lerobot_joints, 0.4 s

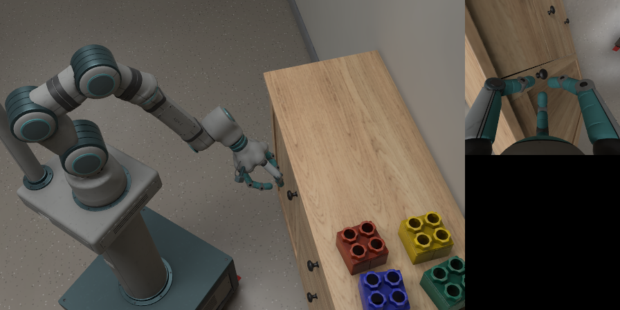R joints 32 -21 82 95 -94 23 -24, 387 -351 734, 14 -54 -83, 20 83 -52, 29, tips 0 -28 176, 19 11 176, -19 11 175. Camera -405 -928 2152, 45 42 -79, 57 -81 -11
{"j1.pos": 31.7, "j2.pos": -21.4, "j3.pos": 82.0, "j4.pos": 95.0, "j5.pos": -93.7, "j6.pos": 23.1, "j7.pos": -23.7, "grip.pos": 16, "thumb_x.pos": 0.0, "thumb_y.pos": -27.7, "thumb_z.pos": 176.2, "index_x.pos": 19.4, "index_y.pos": 11.2, "index_z.pos": 175.5, "middle_x.pos": -19.4, "middle_y.pos": 11.1, "middle_z.pos": 175.5}

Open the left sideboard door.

{"j1.pos": 32.4, "j2.pos": -20.3, "j3.pos": 86.3, "j4.pos": 91.0, "j5.pos": -100.6, "j6.pos": 23.8, "j7.pos": -17.1, "grip.pos": 24, "thumb_x.pos": 0.0, "thumb_y.pos": -32.1, "thumb_z.pos": 179.0, "index_x.pos": 27.4, "index_y.pos": 16.2, "index_z.pos": 178.5, "middle_x.pos": -27.4, "middle_y.pos": 16.1, "middle_z.pos": 178.5}
